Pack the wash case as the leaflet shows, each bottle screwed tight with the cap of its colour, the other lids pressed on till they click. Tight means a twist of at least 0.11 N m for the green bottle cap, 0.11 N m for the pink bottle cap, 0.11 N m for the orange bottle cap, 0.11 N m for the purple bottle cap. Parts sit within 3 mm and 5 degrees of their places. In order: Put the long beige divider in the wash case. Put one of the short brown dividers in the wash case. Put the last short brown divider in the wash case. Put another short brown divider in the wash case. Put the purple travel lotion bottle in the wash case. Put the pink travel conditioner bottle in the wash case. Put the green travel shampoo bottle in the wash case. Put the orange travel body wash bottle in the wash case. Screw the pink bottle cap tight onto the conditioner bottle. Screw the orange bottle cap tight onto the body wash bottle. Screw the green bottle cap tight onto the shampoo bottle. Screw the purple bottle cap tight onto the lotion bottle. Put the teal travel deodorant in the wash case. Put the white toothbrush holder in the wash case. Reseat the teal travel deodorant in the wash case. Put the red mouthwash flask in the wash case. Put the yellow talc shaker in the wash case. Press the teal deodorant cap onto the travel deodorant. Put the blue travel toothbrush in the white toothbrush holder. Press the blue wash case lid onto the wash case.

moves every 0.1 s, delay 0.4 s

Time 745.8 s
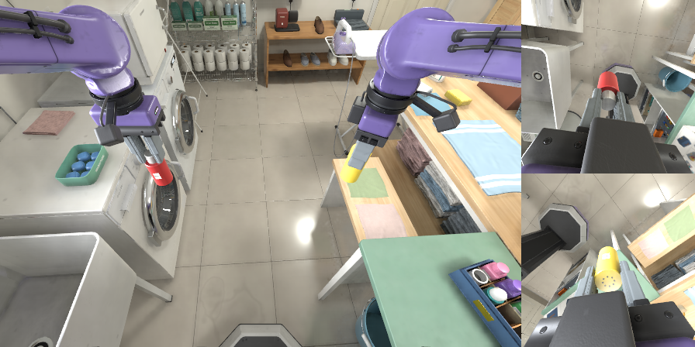C551 R552590329500600501547499588038e606523266 L447590329500600501600500500023e420507255 E500552

B530499499
B513499500
B503499498
B500499493
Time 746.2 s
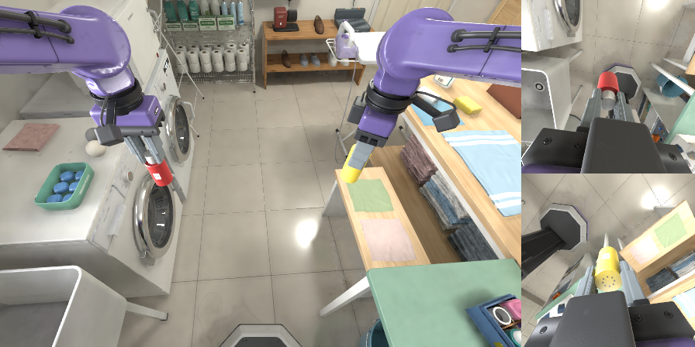C552 R552591328500600500547500588038e605523261 L447591328500600499600500500023e420506250 E500552

B502499484
B504499476
L501501504 B505499468
R502501502 B506499461
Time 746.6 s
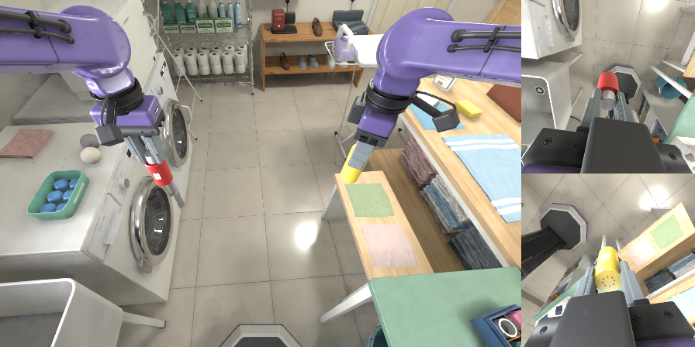C552 R552590329500600500547500588038e606523265 L447591328500600500600500500023e420506254 E500552

B507499455
B508499449
L502499499 B509499443
B510499437
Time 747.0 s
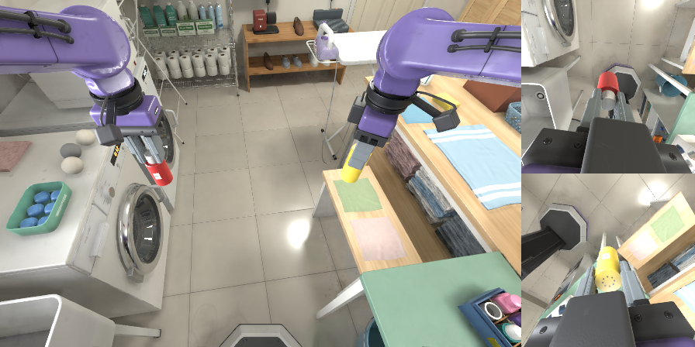C552 R552590328500600500547500588038e605523266 L447591328500600500600500500023e420506252 E500552

B511499432
B511499428
B512499424
B512498421
